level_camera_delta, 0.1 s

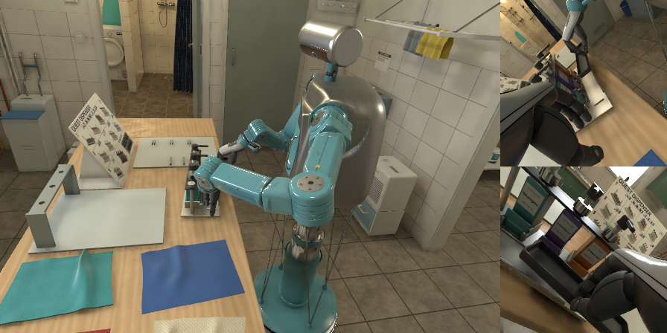R -54 666 1132, -12 99 0, -99 -12 1, 0, tips 16 40 124, 20 52 126, 5 52 125. L -76 617 801, 1 100 0, 22 0 -97, 38, tips 15 -20 124, 24 -73 125, 6 -73 125. Base. Camera 740, 4 49 87, 100 -8 0

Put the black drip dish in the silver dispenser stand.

R498502460500499500501t504524490i500481491m499494496 L500500500500500500501t500500500i500500500m500500500
